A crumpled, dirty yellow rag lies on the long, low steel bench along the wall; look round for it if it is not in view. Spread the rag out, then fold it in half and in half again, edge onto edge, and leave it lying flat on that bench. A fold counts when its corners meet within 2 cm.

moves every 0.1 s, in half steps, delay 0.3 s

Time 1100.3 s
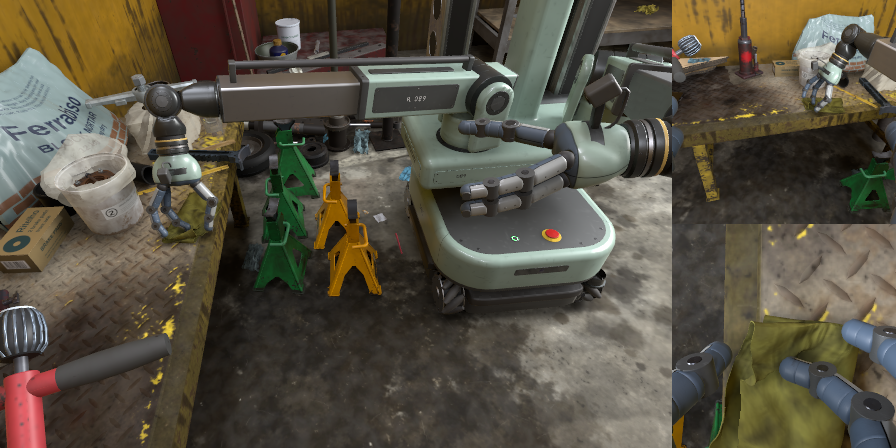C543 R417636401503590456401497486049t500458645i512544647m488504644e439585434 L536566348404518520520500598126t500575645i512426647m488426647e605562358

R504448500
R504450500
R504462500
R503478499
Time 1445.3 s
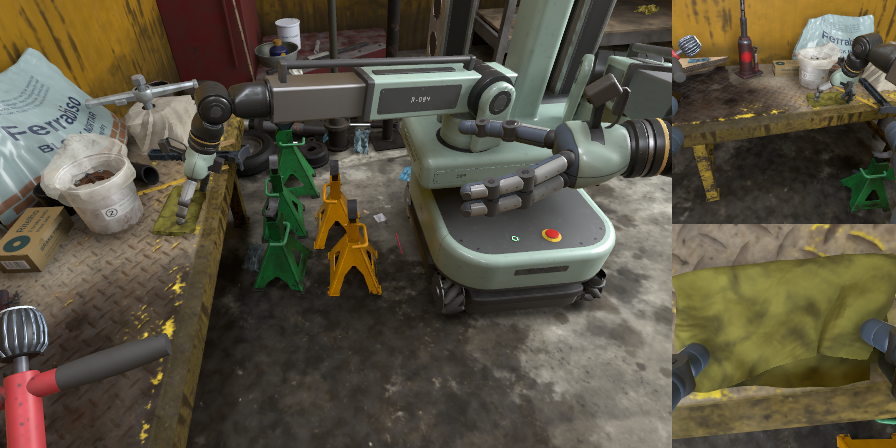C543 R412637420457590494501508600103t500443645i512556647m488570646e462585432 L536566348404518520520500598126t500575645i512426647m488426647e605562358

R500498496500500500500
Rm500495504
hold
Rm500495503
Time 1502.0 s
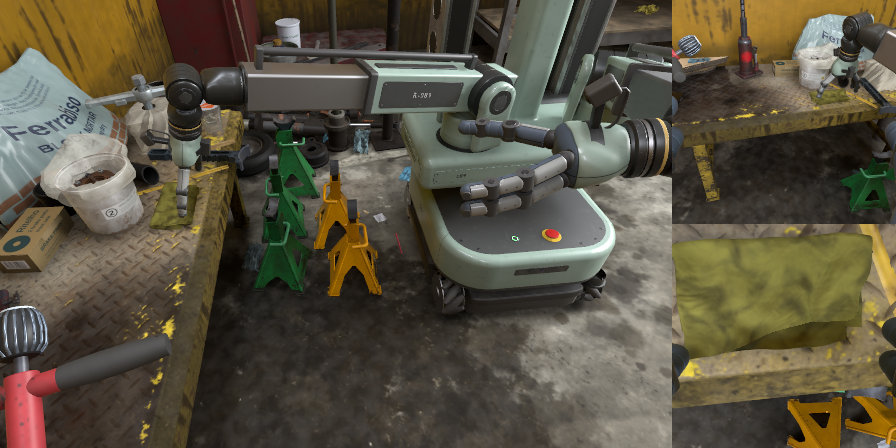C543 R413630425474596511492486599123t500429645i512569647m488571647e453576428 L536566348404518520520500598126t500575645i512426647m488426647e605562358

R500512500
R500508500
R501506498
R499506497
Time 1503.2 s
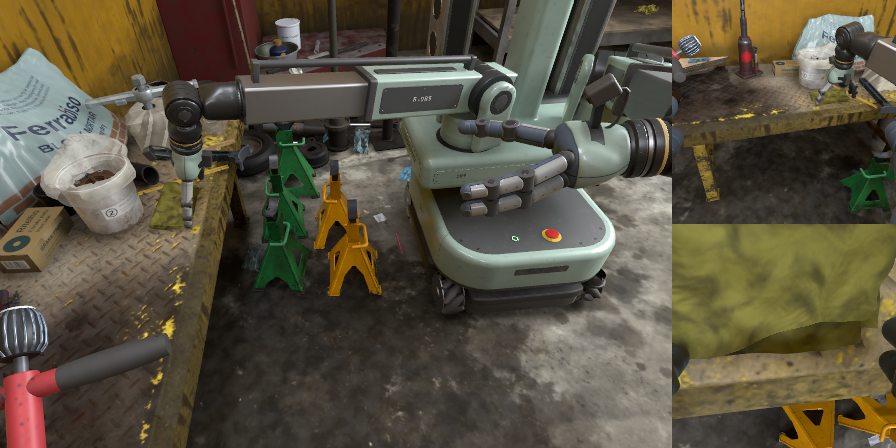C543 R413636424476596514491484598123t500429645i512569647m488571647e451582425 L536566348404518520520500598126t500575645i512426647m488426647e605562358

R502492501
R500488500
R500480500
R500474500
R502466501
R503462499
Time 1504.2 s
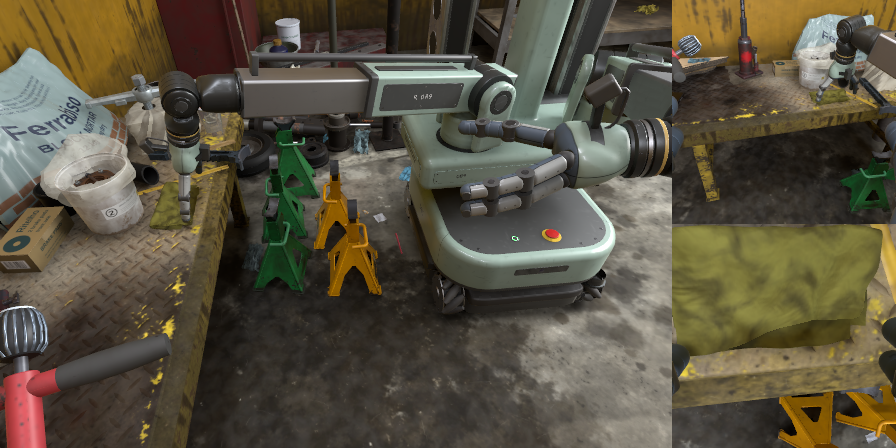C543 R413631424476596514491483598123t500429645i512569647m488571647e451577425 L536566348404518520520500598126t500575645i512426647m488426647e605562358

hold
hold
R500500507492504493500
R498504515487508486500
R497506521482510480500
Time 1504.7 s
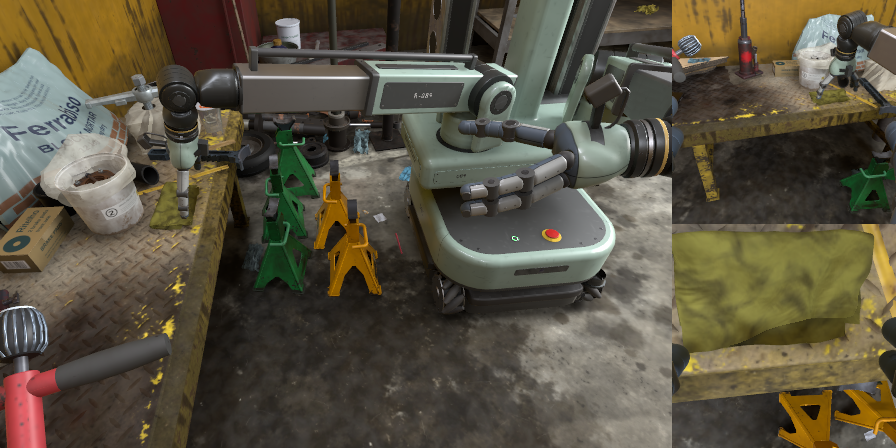C543 R413630424476596514491483598123t500429645i512569647m488571647e451576425 L536566348404518520520500598126t500575645i512426647m488426647e605562358

R496508523480510479500
R498508524480510479500
R496508523480510479500
R497506517486508485500
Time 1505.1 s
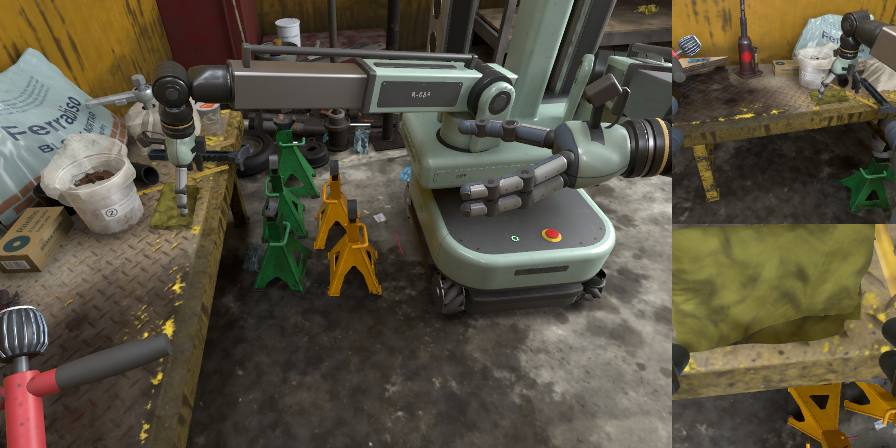C543 R413631426484598508494491599123t500429645i512569647m488571647e447575428 L536566348404518520520500598126t500575645i512426647m488426647e605562358

R499502509
hold
hold
hold
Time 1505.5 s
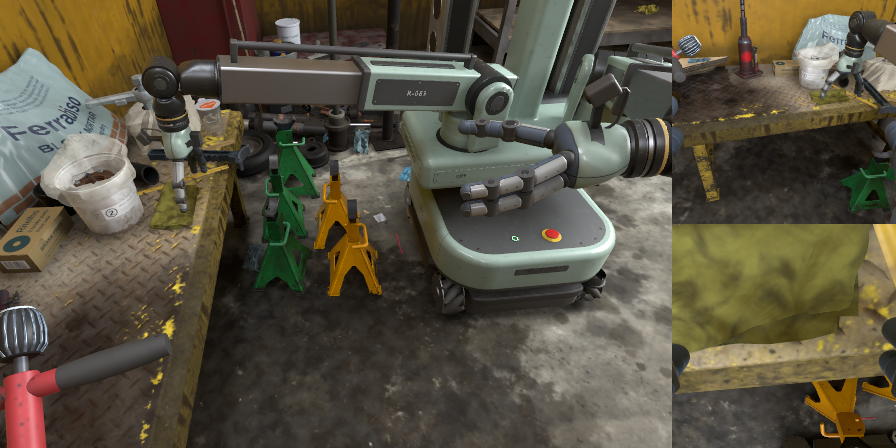C543 R412633430494600498499502600123t500429645i512569647m488571647e440576437 L536566348404518520520500598126t500575645i512426647m488426647e605562358

Rt500505500i500495500m500506499
Rt500512503i500493500m500512495
Rt500525506m500512495
Rt500524504i500493500m500512494
Rt500518502i500493500
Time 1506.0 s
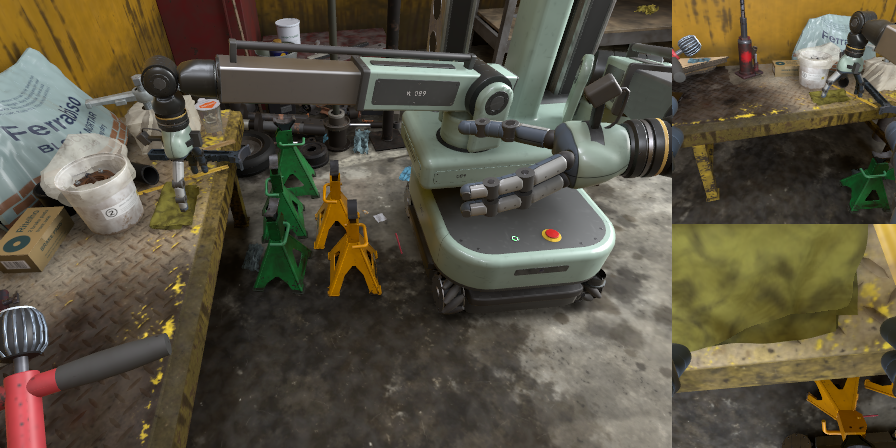C543 R412633430495600498499502600121t500432646i512566647m488574646e439576438 L536566348404518520520500598126t500575645i512426647m488426647e605562358

Rt500510500i500493500
Rt500507499
Rt500506499
Rt500506498
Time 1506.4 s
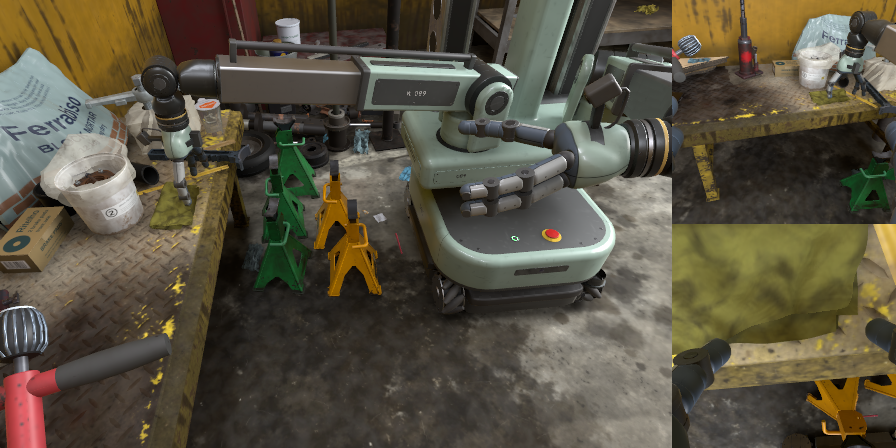C543 R412633430495600498499502600098t500457650i512558647m488587640e439576437 L536566348404518520520500598126t500575645i512426647m488426647e605562358

Rt500506498
Rt500506498
Rt500506498
Rt500506497
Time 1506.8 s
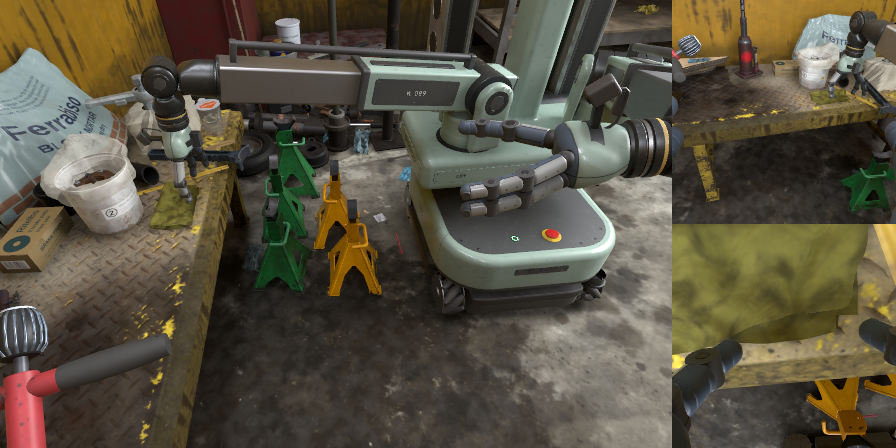C543 R412633430495600498499502600089t500465649i512555647m488587640e439576437 L536566348404518520520500598126t500575645i512426647m488426647e605562358

Rt500505497
R500502500
R500512500
R501518498
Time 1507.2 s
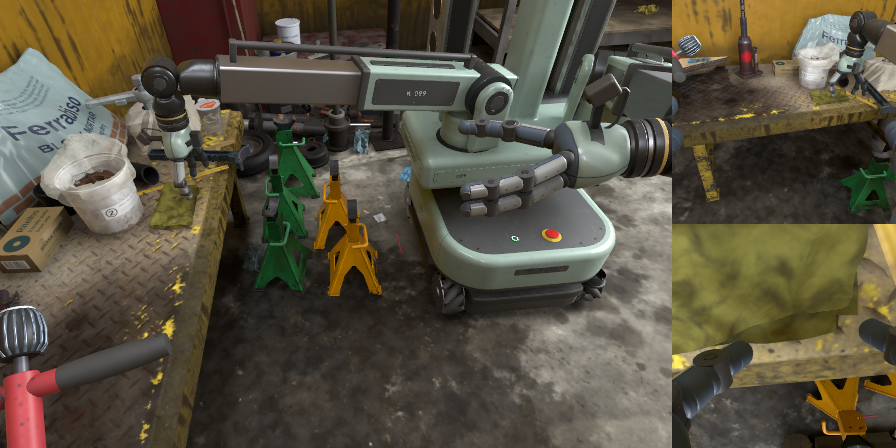C543 R412633430495600498499502600082t500472646i512555647m488588640e439576437 L536566348404518520520500598126t500575645i512426647m488426647e605562358

R503520499
R503518499t500500501
R502514501t500499501
R500512500
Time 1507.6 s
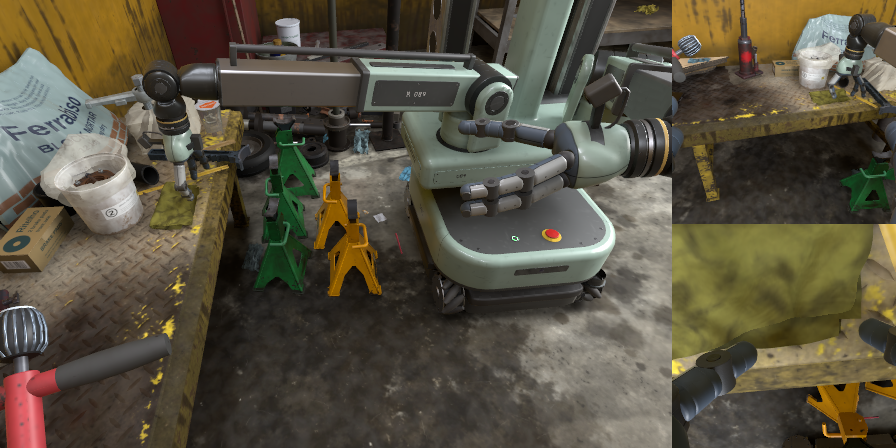C543 R412635430495600498499502600080t500474644i512555647m488588640e439578437 L536566348404518520520500598126t500575645i512426647m488426647e605562358

R500510500
R500508500
R502506501
R502504501
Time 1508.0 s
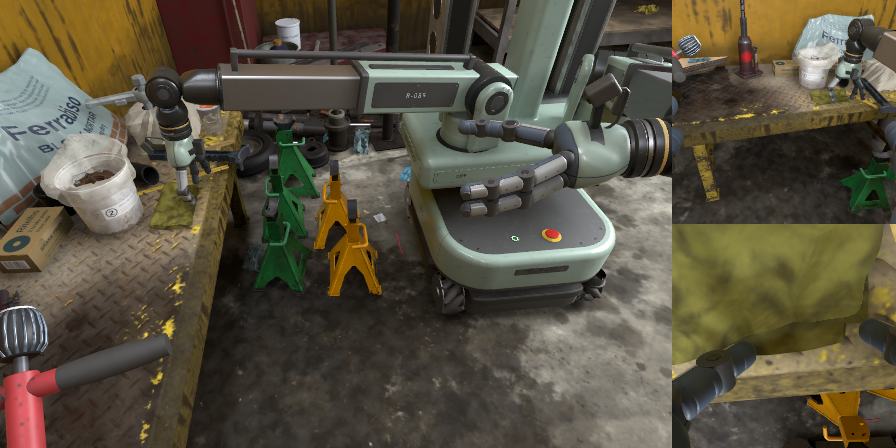C543 R412638430495600498499502600081t500473645i512555647m488588640e439580437 L536566348404518520520500598126t500575645i512426647m488426647e605562358

hold
R501502498498500499500
hold
hold
Ri500499500
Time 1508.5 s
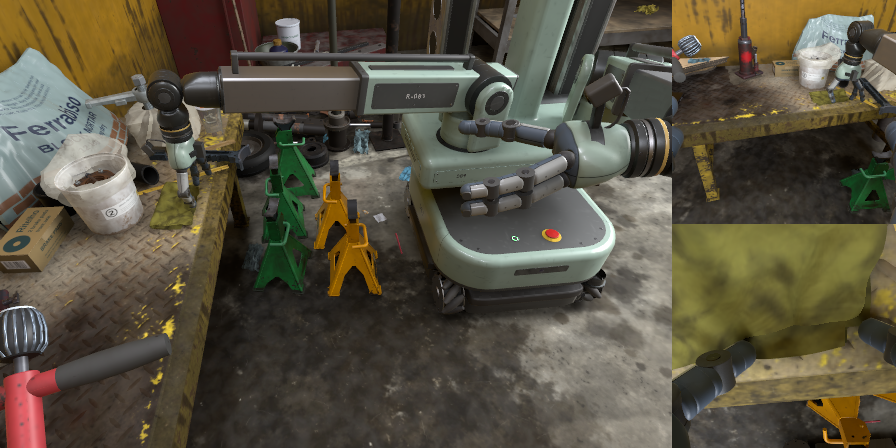C543 R412639430495600498499502600081t500473645i512554647m488588640e439582437 L536566348404518520520500598126t500575645i512426647m488426647e605562358

Ri500490500
Ri500486500
hold
Ri500491500
Ri500493500
Ri500495500
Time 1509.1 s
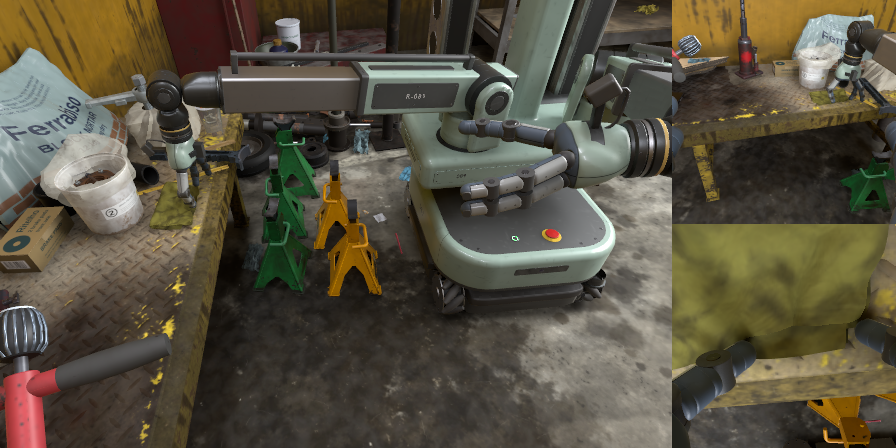C543 R412639430495600498499502600078t500473645i512550646m488588640e439582437 L536566348404518520520500598126t500575645i512426647m488426647e605562358

hold
Rt500499500
hold
hold
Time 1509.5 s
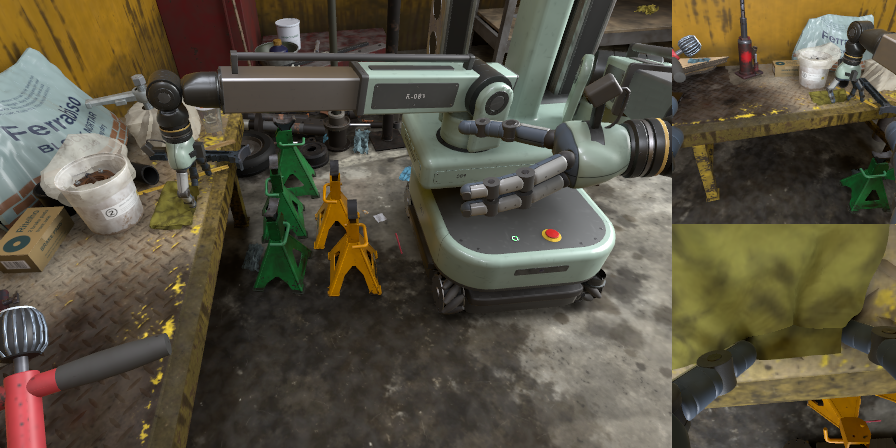C543 R412639430495600498499502600073t500474645i512541646m488588640e439582438 L536566348404518520520500598126t500575645i512426647m488426647e605562358

R503500499502500501500
R503498499506500501500
R501498498506500501500
R501498498509500501500
R501496498509500501500
R501494498509500501500
R502486501502500501500
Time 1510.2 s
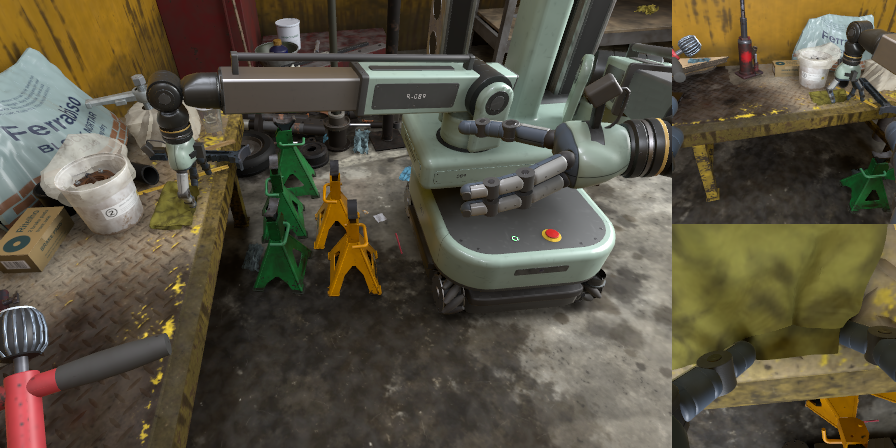C543 R412639430495600500499500600073t500473645i512539646m488588640e440582436 L536566348404518520520500598126t500575645i512426647m488426647e605562358

R502478501497500501500
R502468501496500500500
R500466500
R500474500
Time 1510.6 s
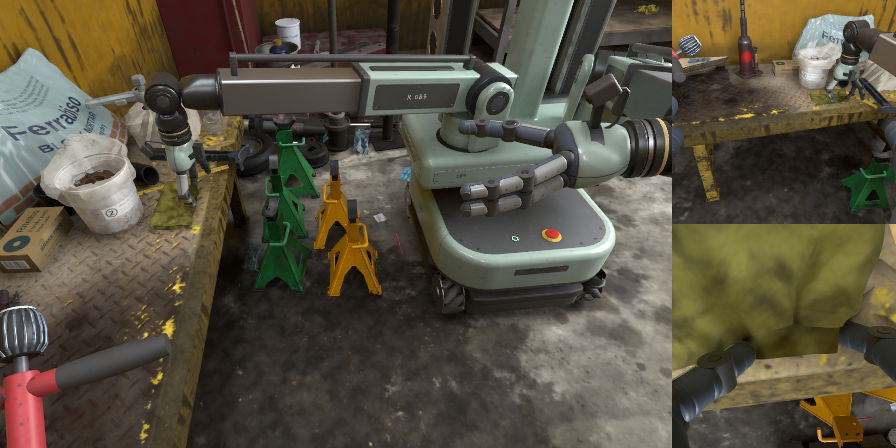C543 R412639430494600504499496600073t500473645i512539646m488588640e440581434 L536566348404518520520500598126t500575645i512426647m488426647e605562358

hold
hold
hold
hold
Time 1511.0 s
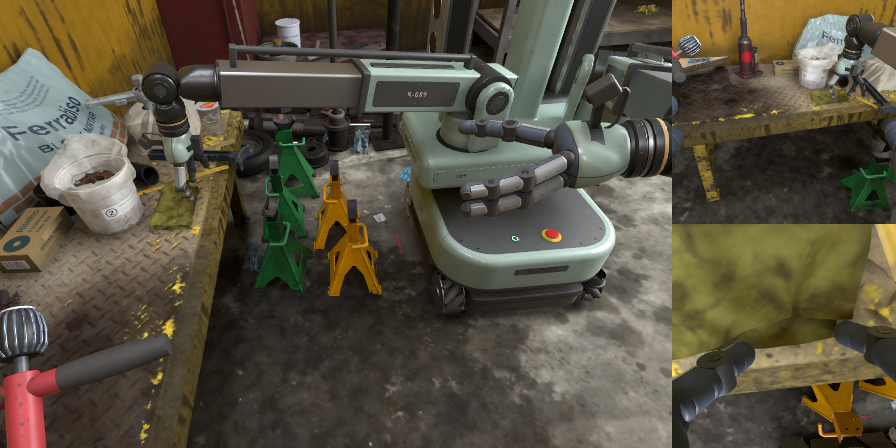C543 R412634430495600502499498600073t500473645i512539646m488588640e439577435 L536566348404518520520500598126t500575645i512426647m488426647e605562358

R498490496496502511500t500473500i500514500m500468507
R492484493494502522500t500461501i500522501m500481507
R490478489492502530500t500464500i500524501
R488478488492502533500t500479499i500517500
R488478488492504533500t500490498i500511499m500501500
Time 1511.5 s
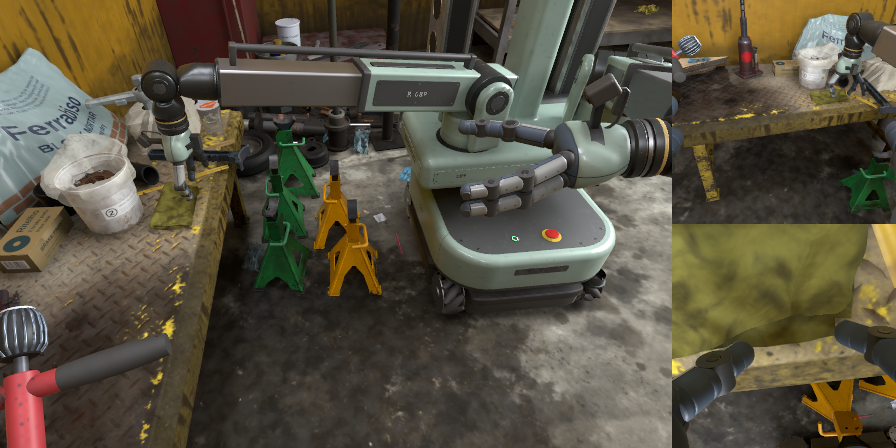C543 R412633430493600501499499600076t500468646i512541646m488582642e440577435 L536566348404518520520500598126t500575645i512426647m488426647e605562358

R488478488494504534500t500495499
R488478488493504535500
R488480488492504533500t500499500
R492484490493502524500
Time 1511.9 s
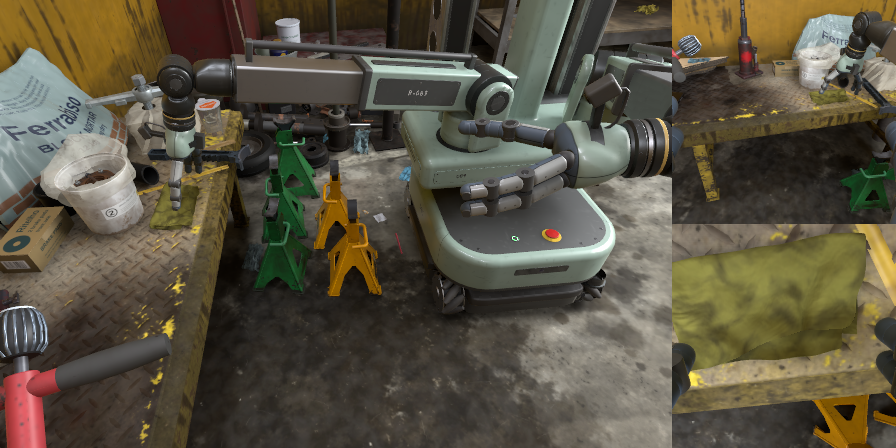C543 R409630428476597497501503600118t500432646i512566647m488569647e448576436 L536566348404518520520500598126t500575645i512426647m488426647e605562358

hold
hold
hold
hold
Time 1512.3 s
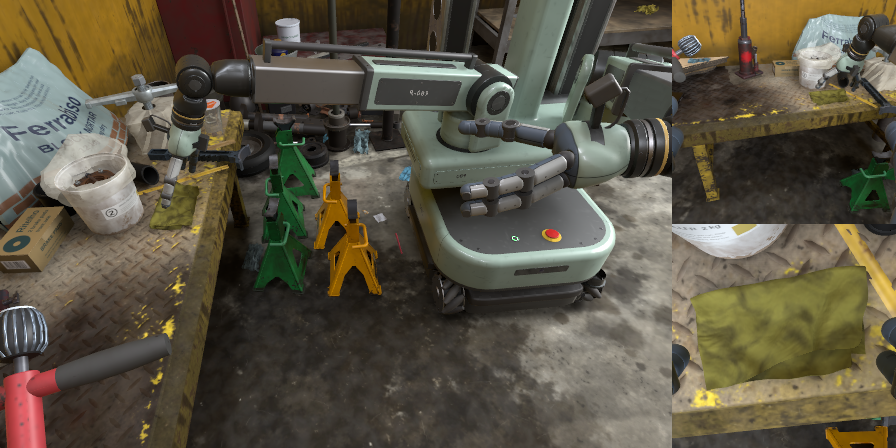C543 R407627426459591494502507600122t500429645i512569646m488569647e455577437 L536566348404518520520500598126t500575645i512426647m488426647e605562358

R506502501502498489500
R511506502503498479500
R512510503504496470500
R512512503503496467500
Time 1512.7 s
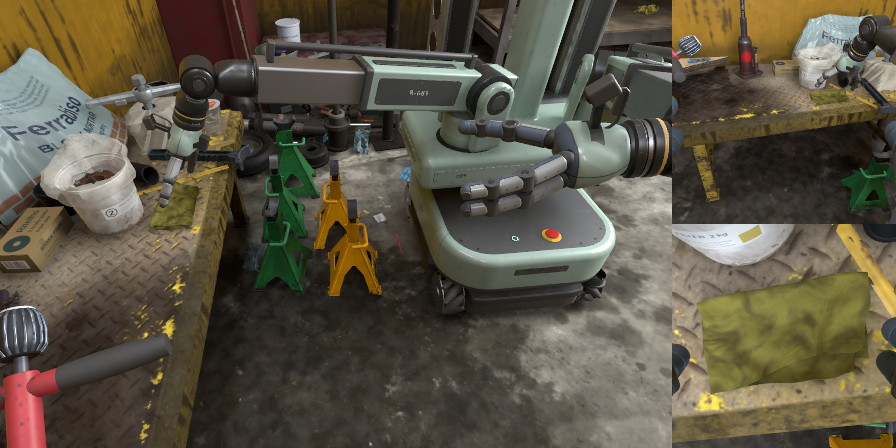C543 R407627426457590493502508600122t500430645i512569646m488569647e456577437 L536566348404518520520500598126t500575645i512426647m488426647e605562358

R512512503501496466500
R513512501502496464500
R513512501502496464500
R512512503503496467500
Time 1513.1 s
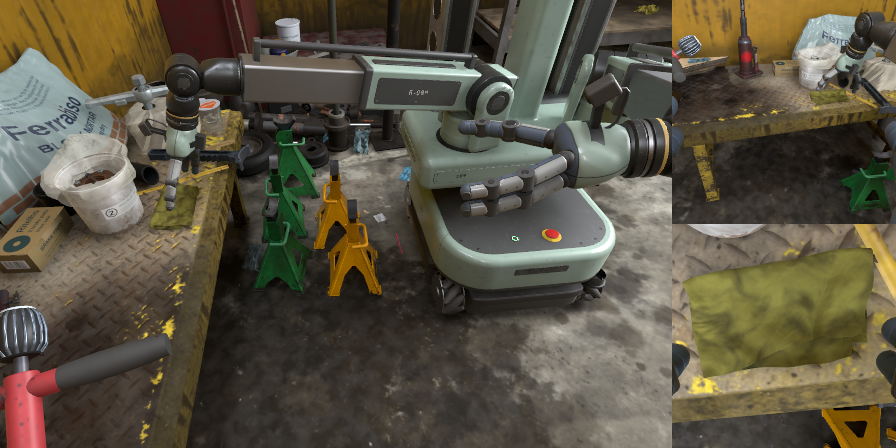C543 R409629426473596494501506600122t500430645i512569646m488569647e450576436 L536566348404518520520500598126t500575645i512426647m488426647e605562358

R510508503501496478500
hold
hold
hold
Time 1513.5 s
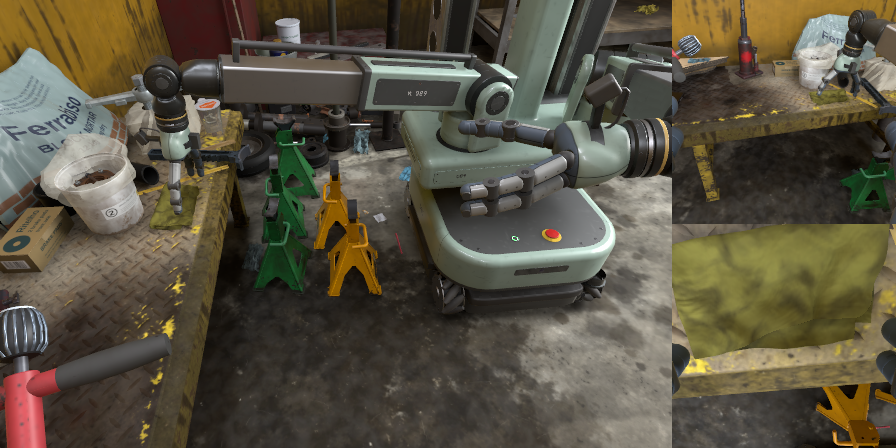C543 R411632426492600495499505600122t500430645i512569646m488569647e441575436 L536566348404518520520500598126t500575645i512426647m488426647e605562358

hold
R501496498t500506501i500492501m500508498
Rt500521505m500511497
Rt500525506i500492501m500511497
Rt500522504i500493500m500509497
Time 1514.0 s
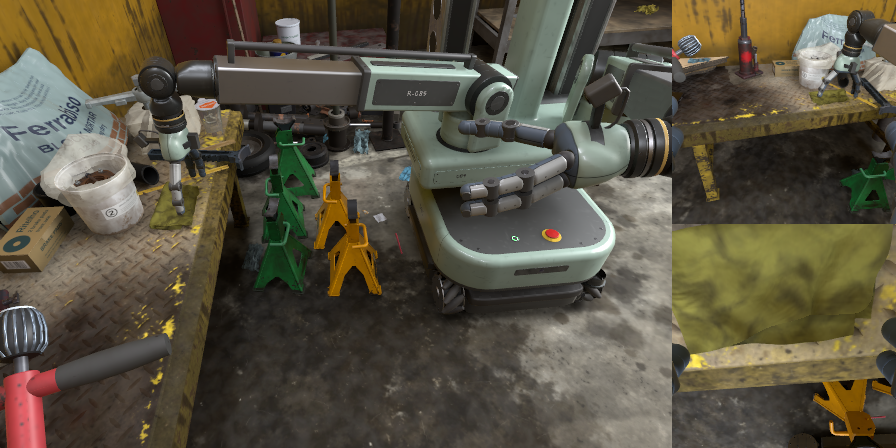C543 R412632427495600495499505600122t500430645i512569646m488569647e439576436 L536566348404518520520500598126t500575645i512426647m488426647e605562358

Rt500513501i500494500m500509496
Rt500507499i500494499
Rt500505499
Rt500506499m500502499
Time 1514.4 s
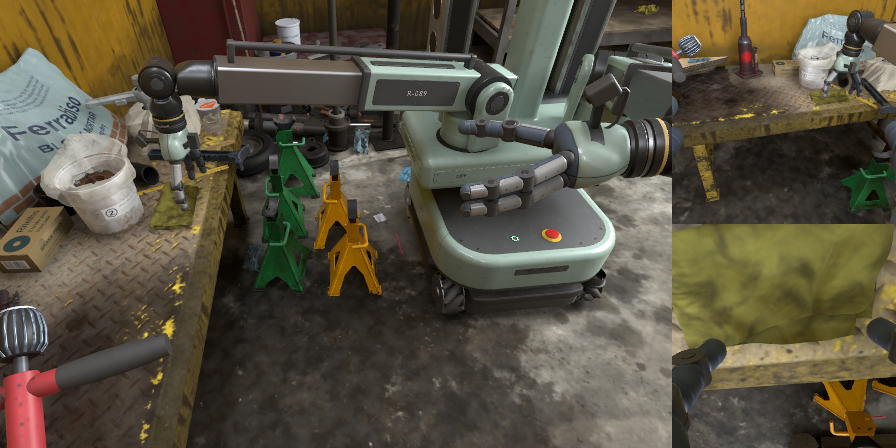C543 R412632426495600495499505600098t500455651i512558647m488582643e439576436 L536566348404518520520500598126t500575645i512426647m488426647e605562358

Rt500506498
Rt500506498
Rt500506498
Rt500506498
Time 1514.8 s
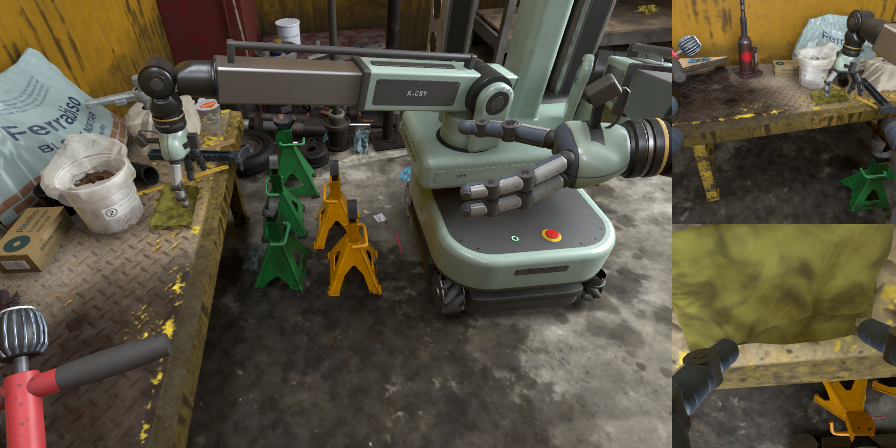C543 R412632426495600495499505600091t500462650i512554646m488587640e439576436 L536566348404518520520500598126t500575645i512426647m488426647e605562358

Rt500506497
Rt500506497
R502498501494500499500
R501500503483500497500
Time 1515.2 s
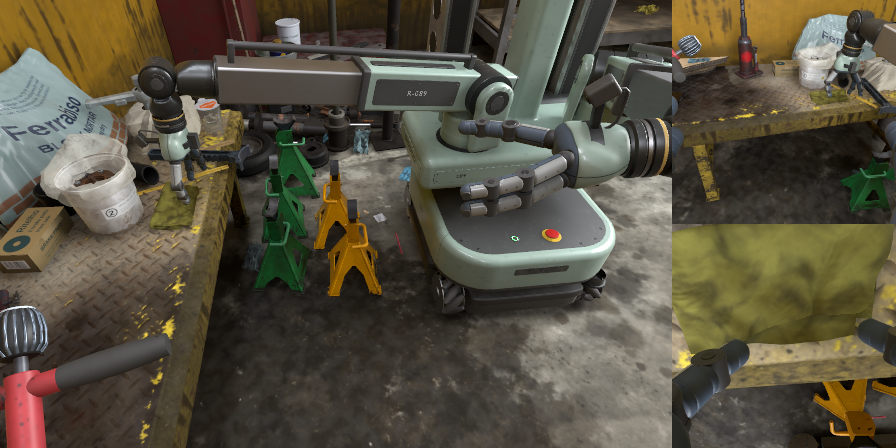C543 R412632426495600495499505600084t500470647i512554646m488588640e439576436 L536566348404518520520500598126t500575645i512426647m488426647e605562358

R500504504479500497500
R501508503483500497500
R501512503t500499500
R502510501
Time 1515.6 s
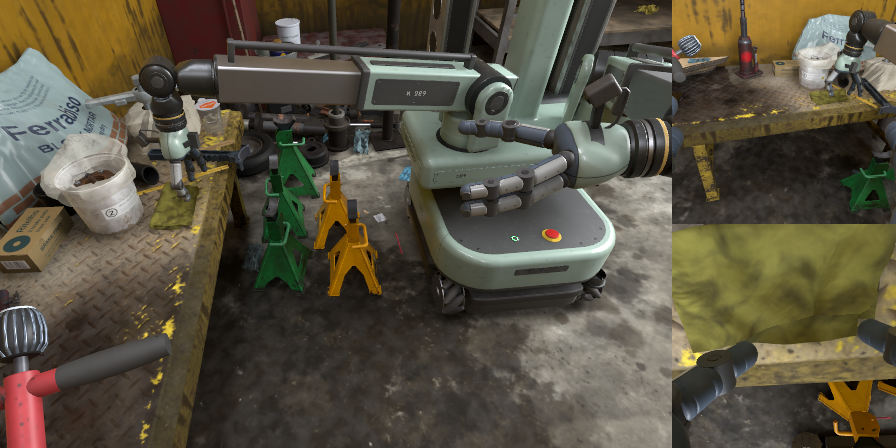C543 R412633426496599490499510600079t500474645i512554646m488588640e438576438 L536566348404518520520500598126t500575645i512426647m488426647e605562358

R502510501
R503508499
R503508499
R503506499
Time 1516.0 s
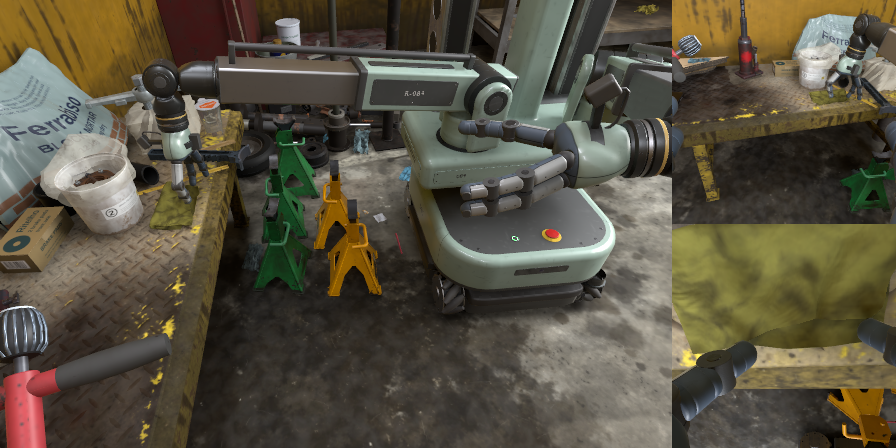C543 R412635427497599485499515599080t500474645i512554646m488588640e438578442 L536566348404518520520500598126t500575645i512426647m488426647e605562358

R503506499
R503504499
R502502501
hold
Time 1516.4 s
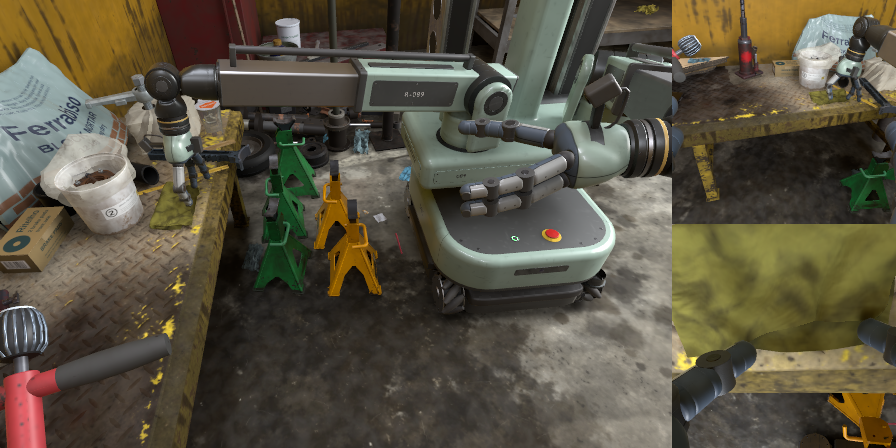C543 R412636427497599485499515599080t500474645i512554646m488588640e438580442 L536566348404518520520500598126t500575645i512426647m488426647e605562358

hold
R500496500
R501494498i500501500
R501490498
R503486499
R502480501
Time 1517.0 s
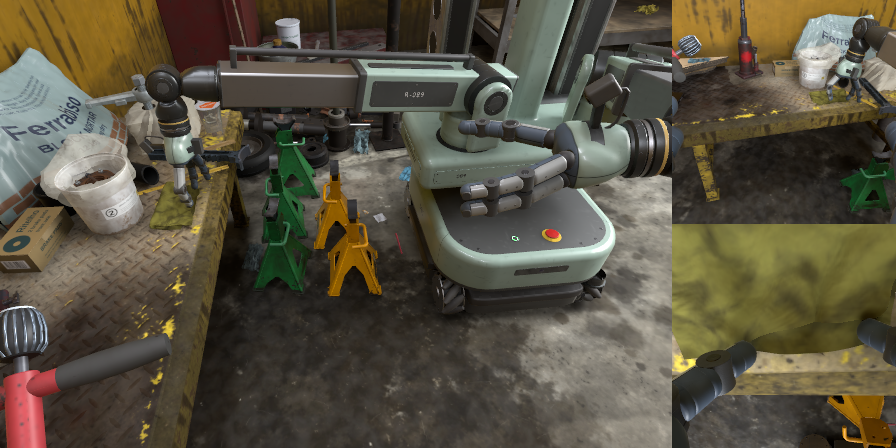C543 R412637427497599485499515599080t500474645i512553646m488588640e438580442 L536566348404518520520500598126t500575645i512426647m488426647e605562358

R502478501
R500474500
R500478500
hold
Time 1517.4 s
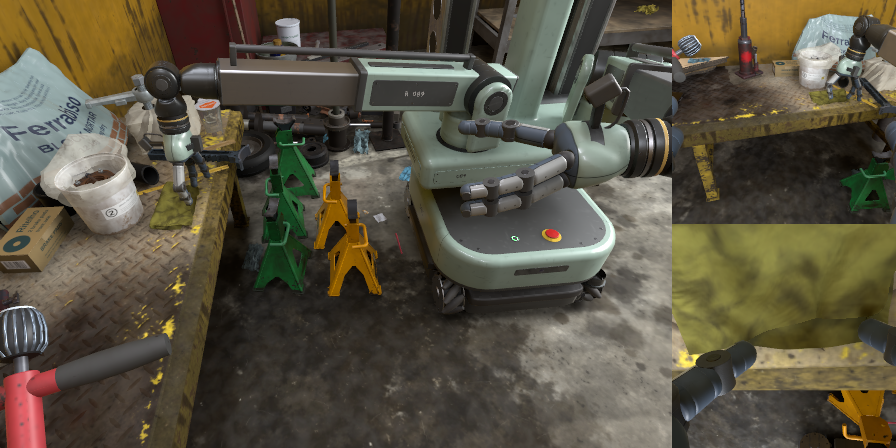C543 R412635427497599485499515599080t500474645i512554646m488588640e438579442 L536566348404518520520500598126t500575645i512426647m488426647e605562358

hold
hold
hold
R503504506512500503500
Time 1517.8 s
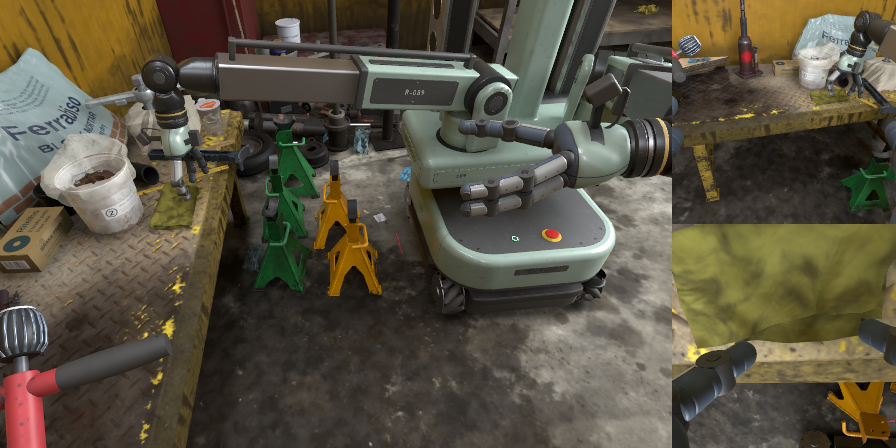C543 R412632427497599485499515599080t500474645i512554646m488588640e438577442 L536566348404518520520500598126t500575645i512426647m488426647e605562358

R505514515525500505500
R505522512526500503500
R502522508517500503500
R501520503
R502516501
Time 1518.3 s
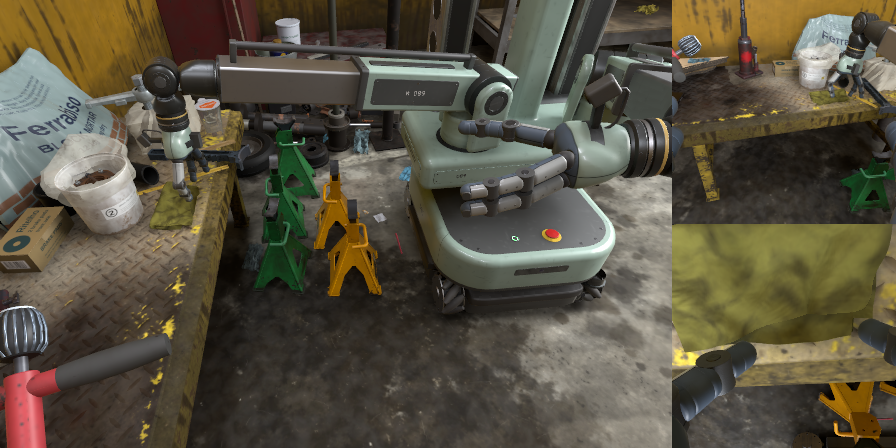C543 R412634428496600493499507600080t500474645i512554646m488588640e439577440 L536566348404518520520500598126t500575645i512426647m488426647e605562358

R502512501500500500500
R502508501
R500506500
R501506498
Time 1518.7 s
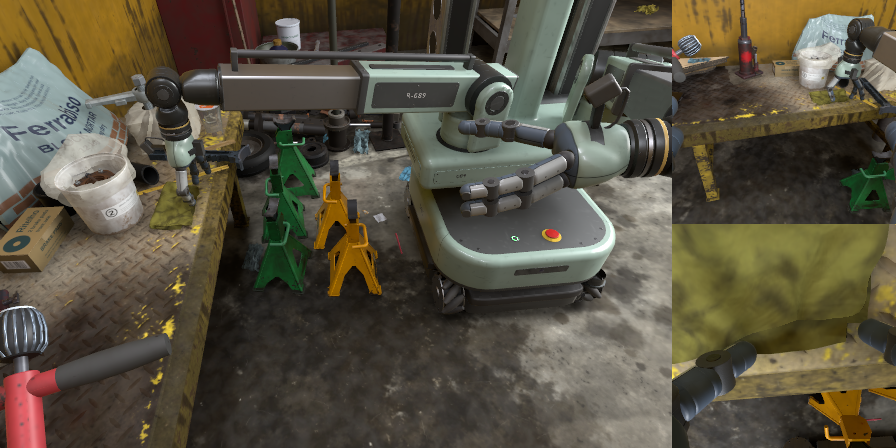C543 R412638429495600498499502600080t500474645i512554646m488588640e439580437 L536566348404518520520500598126t500575645i512426647m488426647e605562358

hold
hold
hold
Ri500491501
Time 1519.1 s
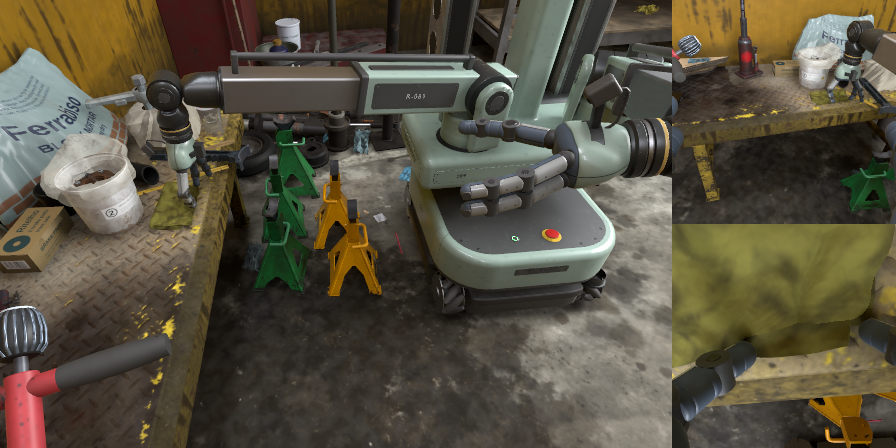C543 R412639429495600497499502600080t500474645i512555646m488588640e439582437 L536566348404518520520500598126t500575645i512426647m488426647e605562358

hold
hold
Ri500489501
Ri500486500
Ri500484500
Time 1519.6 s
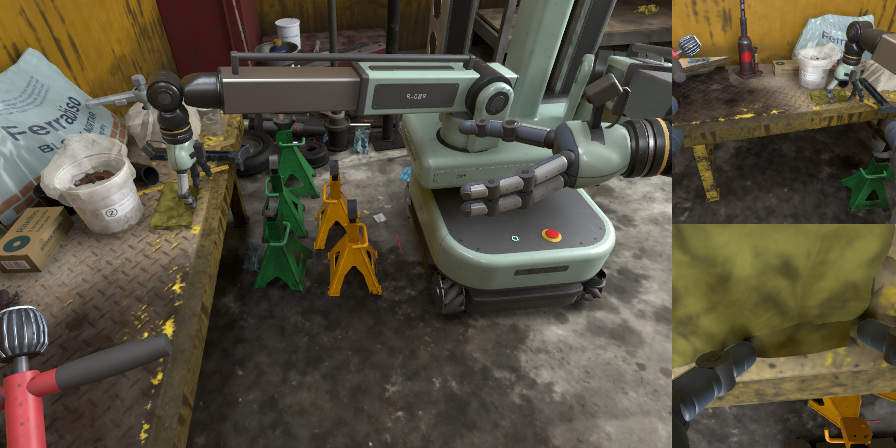C543 R412639429495600498499502600079t500474645i512552646m488588640e440582437 L536566348404518520520500598126t500575645i512426647m488426647e605562358

Ri500487499
Ri500496500
Rt500499501i500506501
Ri500510501
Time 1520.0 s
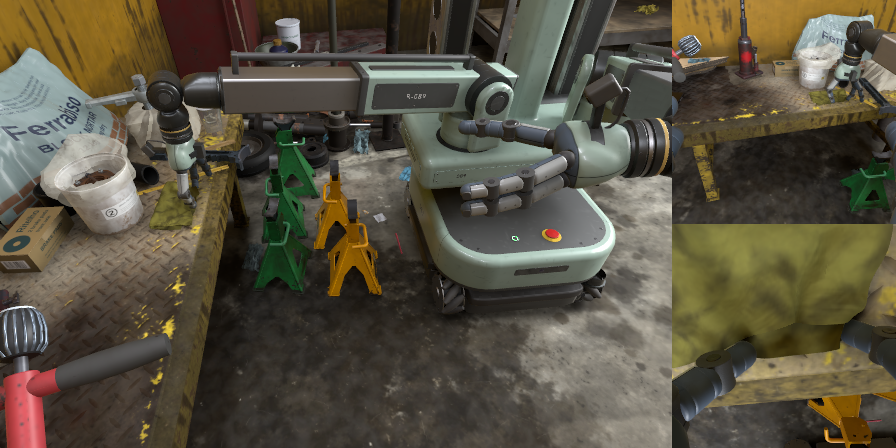C543 R412639429495600498499502600073t500474645i512540646m488588640e440582437 L536566348404518520520500598126t500575645i512426647m488426647e605562358

Ri500513501
Ri500517500
Ri500519499
Ri500517498
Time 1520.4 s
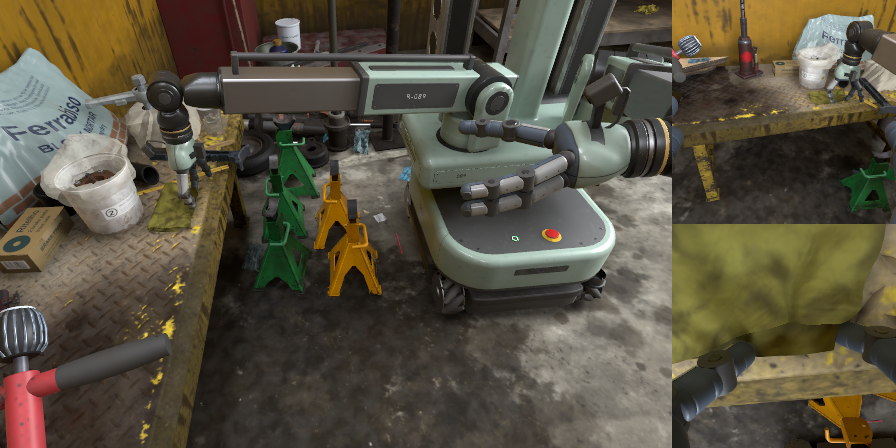C543 R412639429495600498499502600074t500473646i512539646m488588640e440582437 L536566348404518520520500598126t500575645i512426647m488426647e605562358

Ri500505500
R502500501502500501500t500501499i500493501
R502498501506500501500t500504498i500488501
R502498501509500501500t500507496i500486501
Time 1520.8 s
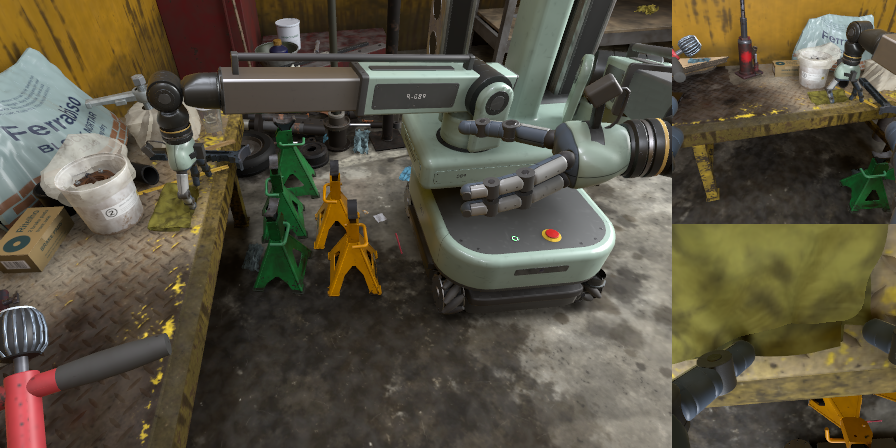C543 R412639429495600498499502600083t500473646i512558645m488588640e440582437 L536566348404518520520500598126t500575645i512426647m488426647e605562358

R501496498509500501500t500507496i500482500
R501494498509500501500t500503499i500483500
R501492498508500502500t500498502i500494500
R500484500502500501500t500495503i500505500
